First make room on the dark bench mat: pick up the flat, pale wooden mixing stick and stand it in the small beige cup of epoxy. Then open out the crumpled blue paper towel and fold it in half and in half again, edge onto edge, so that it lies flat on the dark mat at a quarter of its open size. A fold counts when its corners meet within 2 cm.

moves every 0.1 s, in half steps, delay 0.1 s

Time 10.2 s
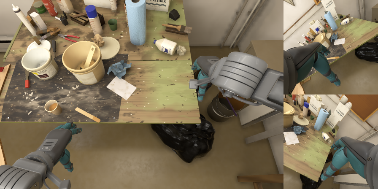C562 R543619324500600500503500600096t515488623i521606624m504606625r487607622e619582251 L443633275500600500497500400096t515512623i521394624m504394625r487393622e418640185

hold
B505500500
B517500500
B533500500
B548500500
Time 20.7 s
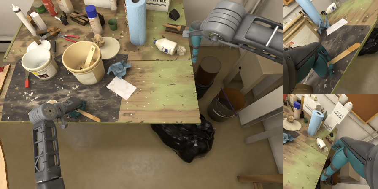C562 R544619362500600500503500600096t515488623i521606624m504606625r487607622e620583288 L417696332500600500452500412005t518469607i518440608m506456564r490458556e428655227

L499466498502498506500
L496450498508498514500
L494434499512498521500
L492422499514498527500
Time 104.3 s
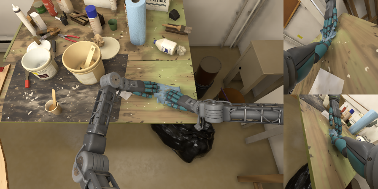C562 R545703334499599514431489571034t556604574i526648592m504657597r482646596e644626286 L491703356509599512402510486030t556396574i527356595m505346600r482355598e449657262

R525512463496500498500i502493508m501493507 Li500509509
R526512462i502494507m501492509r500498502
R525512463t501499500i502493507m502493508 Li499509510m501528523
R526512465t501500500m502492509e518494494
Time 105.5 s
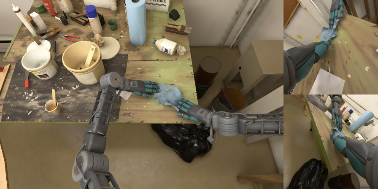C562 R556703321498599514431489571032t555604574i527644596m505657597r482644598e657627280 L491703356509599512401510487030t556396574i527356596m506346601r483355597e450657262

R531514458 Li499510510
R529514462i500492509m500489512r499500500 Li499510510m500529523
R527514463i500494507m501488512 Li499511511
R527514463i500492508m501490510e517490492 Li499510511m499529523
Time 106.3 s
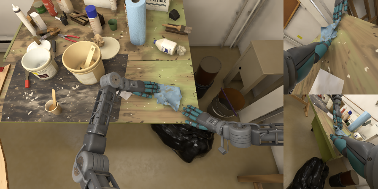C562 R564703311497599515431487571028t555604574i527641599m504653603r482645598e666627274 L491703356509599512401511487030t556396574i526356597m504346601r483355597e449657262

R514490479i500496503 Li501510510
R506466488i500496504
R501444494i500497502m501493506
R500432497i500505496m500500499
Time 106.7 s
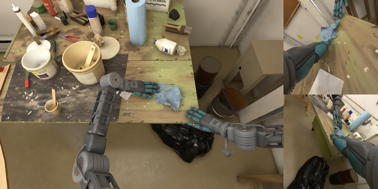C562 R566699308499599513431490572022t556604574i527637603m505645610r482645598e669625272 L491703356509599512402511486030t556396574i526356597m504346601r483355597e449657262

R500436497i500505495m499507493e504456505 Lm501530523
R501454494i500505495m499508493e502466503
R501478494m500506495 Li502510509
Rm500503497
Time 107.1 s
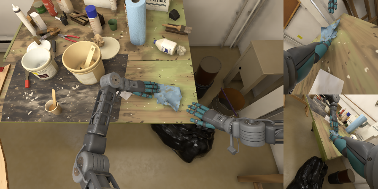C562 R566687308500599512431491572029t555604574i527643597m504653603r482645598e670616273 L492703356509599512402511486029t556396574i526357597m504346602r483355597e449657262

hold
Li502510509
R499502498500498500500 Li502510510m500529522
R496500511500494500500 Li502511510
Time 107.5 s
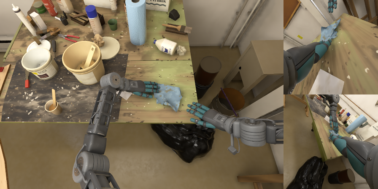C562 R566687309500599512431491572029t555604574i527643597m504654602r482645598e670616273 L492702356509599513402511486029t556396574i526357597m505347602r483355597e449657262

R494500525500488500500
R492498542500482500500 Li503510510
R491498550500480500500 Li503509509m500528522
R490496556500478500500
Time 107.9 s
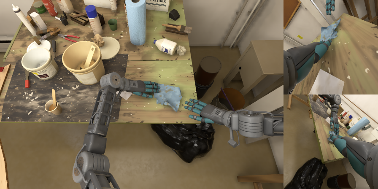C562 R564687315499599512424491565029t556604574i527643597m504654602r482645598e669614274 L492702356509599513402511486029t556396574i526357597m505347602r483355597e449657262

R490498556500476500500e472462522
R489496557500476500500
R489496557500478500500 Li503509509m499528522
R490498556500478500500
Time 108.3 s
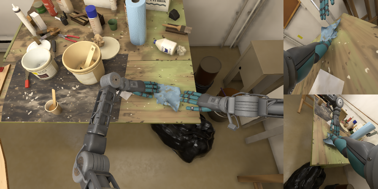C562 R562685328497599512415491552029t555604574i527643597m504654602r482645598e664607278 L492702356509599512402511486029t556396574i527357597m505346602r483355597e450657262

R492498555500478500500
R492508542500484500500 Lm499528522
R494522525498490501500 Li503509509
R498536507498494501500
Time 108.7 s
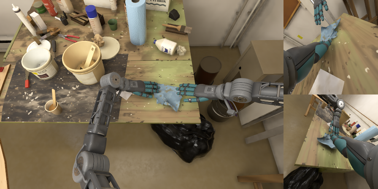C562 R560686338496599511409492540029t555604574i527643597m504654602r482645598e657603282 L491702356509599512402511486029t556396574i527357597m505346601r483355597e450657262

R502540499
R501544494e491518505
R499546493e489514506 L493540485
R501544494 L496532485
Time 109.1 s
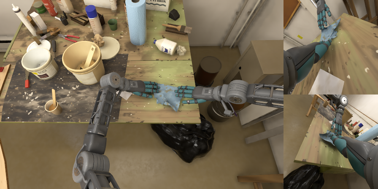C562 R560694339495599511408491538029t555604574i527643597m504654602r482645598e655608284 L491703356509599512402511486029t556396574i527357597m505346601r483355597e450657262

R504540495 L502522486i503508509m499527522
R507536492 L507510489
R510534490 L513498490m499526520
R513530490 L517490492i503506506
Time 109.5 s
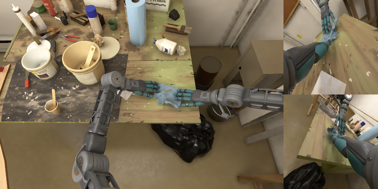C562 R561701338495599511408491538029t555604574i527643597m504654602r482645598e653612284 L493700356507599511401508486025t556396574i526361602m504351607r483355597e449657263

R515528491 L515482493i503504503m500523516
R515532491m500497503 L511468494495498514500i501501500
R518536491m500495506r501500501 L505456494496496511500i499496496m502514509
R519538488i500496506m500493509 L502452493498494507500i498493494m501505503e484478505
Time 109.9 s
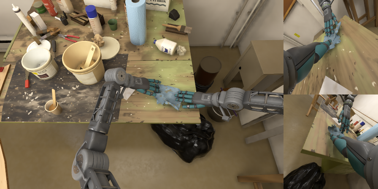C562 R562704338493599512408488538034t555604574i527647592m504659595r482647595e655614283 L495695355501600510401503485013t556396574i529366606m503370621r483355597e449655264

R519538488i500494508m500491511r501497504 L502458493i498493493m501485490
R516534488i500491511m501488514r500497504 L502476493m500480486
R514532489i500492511m501486516r500496505 L502490496i499497496m500482486
Ri500489514m501485518r500495506 L503500498500498500500m500490491
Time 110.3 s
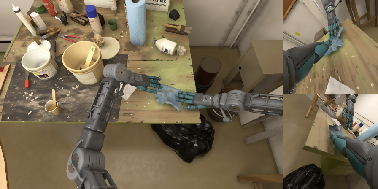C562 R563706338489598514409485538036t555604574i527649589m504660593r482649593e656616282 L495687354499600509401500483024t556396574i527358599m504356612r483355597e447652265

Ri500488515m501484518r501494506 Lm500493493
Rm502482520r501492508 Lm500495495
Ri500487514m502481520r501492508
Ri500487514m502480521r501493508
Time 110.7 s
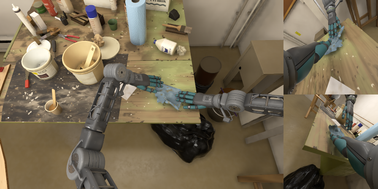C562 R563706338488598515409483538034t555604574i527648591m504658595r482646595e657617282 L495687355499600509402500482029t556396574i527357597m504347603r483355597e447652265

Ri500486515m502479521r501493507 L504504495
Ri500484515m501479521r501494507 L505506491
Ri499484515m501478521
Ri499484515r500495506
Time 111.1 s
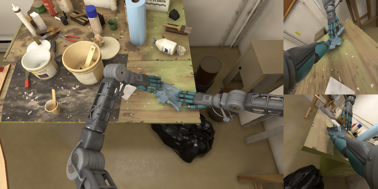C562 R562705338487598515409482537032t555604574i527645595m504656599r483644598e657617282 L495687354499600509402500482029t556396574i527357597m504346602r483355597e447652265

Rm501478520
Ri499485514m501478520r500496504
Ri499485515m501477520r500497504
Rm501477520r500497503 L504502492
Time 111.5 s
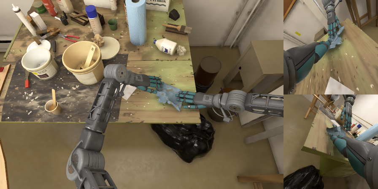C562 R562705338487598516409482537031t555604574i527644596m504655600r482643599e657617282 L495687354499600509402500482029t556396574i527357597m504346602r483355597e446652264

Ri499484515m501476520 L507500477498492501500
Rm501476520r500498502 L511498459498480501500
Rr500499501 L513498439497470502500
Rm501477520 L515496428497464502500
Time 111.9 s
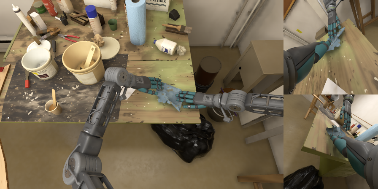C562 R562705338486598516409481537030t555604574i527643597m504654601r482642601e657617282 L496687350497600509404499474029t556396574i527357597m504346602r483355597e444653261

Rr500500499 L517492421500462503500
Rm501476520r501501499 L517492421500462503500
Ri498485514r501501498 L518494420498462501500
Rr500502498 L516498426497464502500
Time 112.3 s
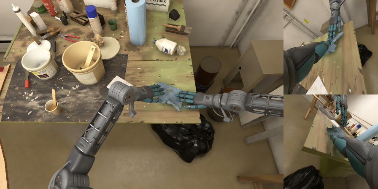C562 R562705338486598516409481537030t555604574i527644597m504654601r483643599e657617282 L499685335492599506414497450029t556396574i527357597m504346602r483355597e435653249

Rm502475521 L514514443498472501500
L511534466498482501500
L511550484
Ri499484514 L507554492
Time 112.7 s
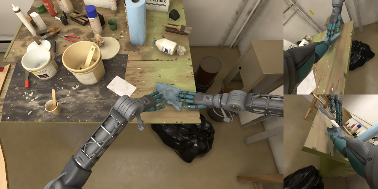C562 R562705338486598516409481537030t555604574i527644597m504654601r482645598e657617282 L500688325490599504424495435030t556396574i527357597m504346602r483355597e430652240

Rm502474521 L501550494
L496542488
Rm502474522 L491536485
L487532480
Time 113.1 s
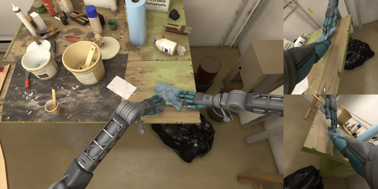C562 R562705338486598516409481537030t555604574i527643597m504654601r482645598e657617282 L500697325490599504424495435030t556396574i527357597m504346602r483355597e431655238

Rm502474521 L484524477
L485518474m500503503r500501501
Rm501473521 L483514472m500505505r500501501
Ri498486513 L482512471m500506507
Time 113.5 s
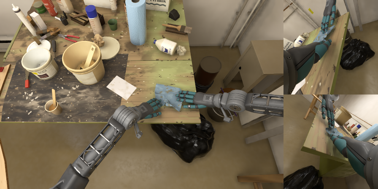C562 R562704338486598516409481537029t555604574i527643597m505654602r482645598e657617282 L497700322492599506424497435033t556396574i526355594m504342596r483355597e428653234

L482510471i501503503m501508509
L481508472i501503504m501506506
L481510472i501503504m501509511
L482510471i501503504m500510512
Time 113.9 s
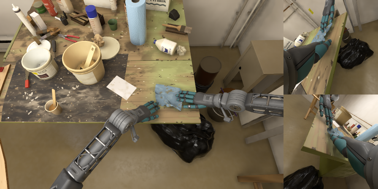C562 R562704338486598516409481537029t555604574i527643598m505654602r482645597e657617282 L493700318492599506424497435032t556396574i527355595m504342596r483355598e424648229

Ri498487513 L482510471m501508509
Ri498487512 L481510469i501504504m501508510
Rm500473521 L479510470m501509510
L478510469m500512513
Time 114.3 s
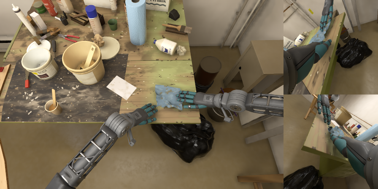C562 R563704338486598516409481537029t555604574i527643597m505653602r483645597e658617282 L490700315492600506424498435031t556396574i527355596m505344598r483355598e421644227

L479510470i500504504
L482508471m500510511
L487496477m501510511
Ri499488511 L495482484m501511511
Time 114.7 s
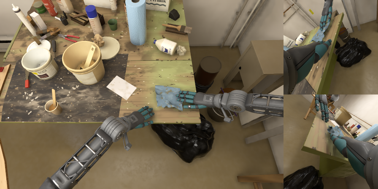C562 R563705338486598516409481537029t555604574i526643598m505653602r483645598e658617282 L487699311492600506424498435029t556396574i527358598m504346601r483355598e418637224

L500456490
Rm501474521 L504436495i500498498
L503432498i500497497m500497497
L505442496m500492492
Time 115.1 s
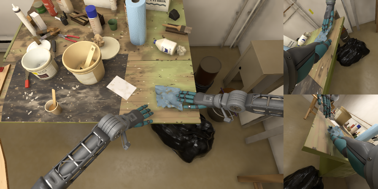C562 R563705338486598516409481537030t555604574i526643597m504654602r483645597e658617282 L486688310490599504424495435024t556396574i527358598m505356610r483355598e415629224

L504466495m500491492
Ri500488511 Lm500495495
Lm500498498
hold
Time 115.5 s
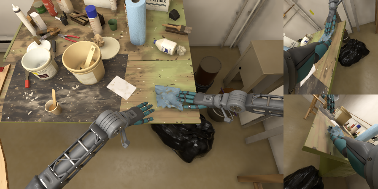C562 R563705338486598516409481537030t555604574i526643597m505654601r483645597e658617282 L487684310490599504424495435029t556396574i527357597m505347603r483355598e415627225

hold
Rm500473522 L521502511500498497500
L543502530500496497500
L568502546502494496500
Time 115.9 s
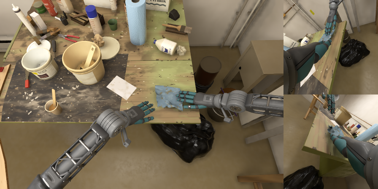C562 R563705338486598516409481538030t555604574i526643597m504654602r483645597e658617282 L489684312491600504424496435029t556396574i527357597m505347602r483355598e416629225

L579502555503494498500
Ri501488512 L585502558503494498500
Rm500472522 L583506557503494498500
L564522544503496498500
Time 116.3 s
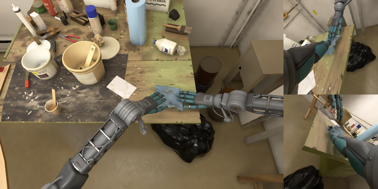C562 R563705338486598516409481537030t555604574i527644597m505654601r483645597e658617282 L506684325493600505427499431029t556396574i527357597m505347602r483355598e431653242

L541540526503498498500
L520554510502498499500
Rm499472522 L508556501
L502552496
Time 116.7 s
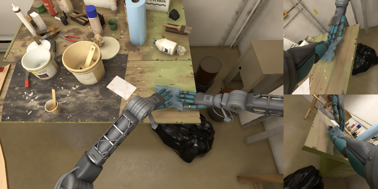C562 R563705338486598516409481537030t555604574i527644597m505654601r483645597e658617282 L511691329494600506428500430029t556396574i527357597m505347602r483355598e437658245

L497544490
Rm499471522 L493538485
L488534481
L486528478
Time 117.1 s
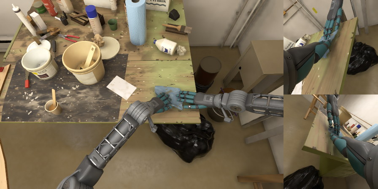C562 R563705338486598516409481537029t555604574i527643597m505653602r483645597e658617282 L510700328494600507428501430030t556396574i527357597m505344599r483355598e436660241

Ri501488511 L483524475
L481518472i499502502m500505506
L479514470i499503505m500505506
Ri500489510 L478512469i499505506
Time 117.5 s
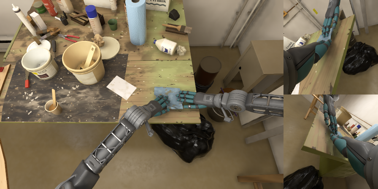C562 R563704338486598516409481537029t555604574i527643598m505653602r483645597e658617282 L508701326495600509428503430034t556396574i527353592m504341595r483354596e434659238

R516542485 L477512467i499506507m500509511r499502503
L477512467i500506507m500510512r498504504
Rm498473521 L477512467i501506508m501510512r498505506
Ri500490510 L474514467i501507508m501511512r498505506
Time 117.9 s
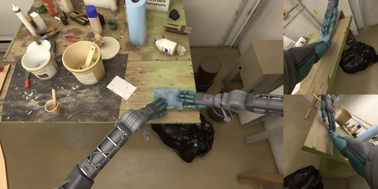C562 R563704338486598516409481537029t555604574i527643597m505653602r483645597e658617282 L505701322496599509428503431033t556396574i526354594m504343597r484353595e430656234

L474514467i501508509m501512514r498504505
L473514465i500507507m499514515
L476516466i501507508m499513514
L474516467
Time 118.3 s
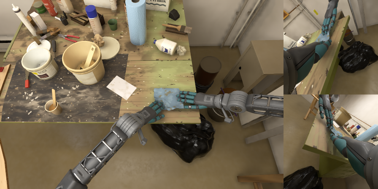C562 R563705338485597517409480536029t556604574i526643597m505653602r483645597e658617281 L501701317496599510428504431031t556396574i527356596m505344598r481356599e425650229

L473516468i500506507m499514514r501501501
Ri500490510 L472516464i500507507m498515515
L473516465i500507507r502499499
L473516465m500515515r501498498
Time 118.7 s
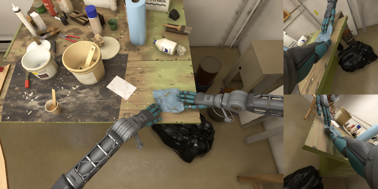C562 R563705338486598516409481537029t556604574i527643597m504653602r483645597e658617281 L498701314497599510428504431030t556396574i527356597m504345600r482357600e422646226

L474514467m499515515r501498498
Ri500490509 L470514465i500506506m498516516
Rm497473522 L469516463m496518517
L473516465m497518517
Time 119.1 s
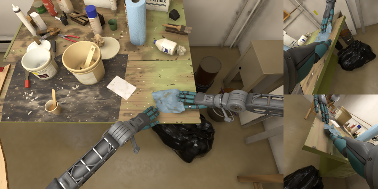C562 R563705338486598516409481537029t556604574i527643597m505654602r482645597e658617282 L494701310496599510428504431030t556396574i527358598m506344599r483355598e419640223

Ri500491509 L477512470
Rm497473522 L484496477i501504504m499516514
L492478486m501515514
Rm497472522 L498456491
